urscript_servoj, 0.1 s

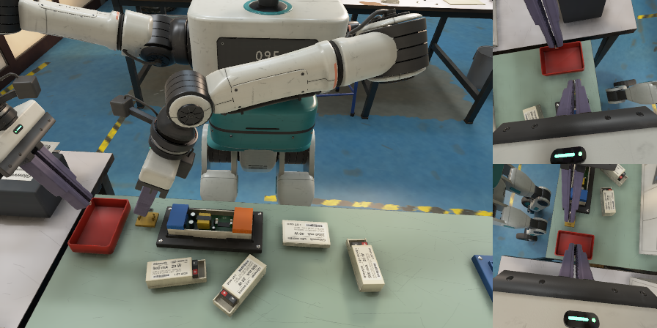R joints -33 111 40 99 -49 81 -67, 420 -323 902, 2 43 -90, 100 -4 0, 5. L joints 113 -10 -104 75 -56 55 -16, 400 -227 862, -2 -42 -91, -100 4 0, 5. Torso joints 204. Base. Camera 797 -36 1341, -73 0 -68, -2 100 2
servoj([-0.5816, 1.9332, 0.6915, 1.7319, -0.8580, 1.4191, -1.1691]) # right
rq_move(245) # right
servoj([1.9725, -0.1689, -1.8222, 1.3078, -0.9816, 0.9629, -0.2776]) # left
rq_move(245) # left
set_torso([0.204])
set_base([0.000, 0.000, 0.0000])

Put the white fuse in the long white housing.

rq_move(254) # right
servoj([2.0086, -0.1193, -1.7879, 1.3292, -0.9604, 1.0106, -0.2890]) # left
rq_move(255) # left
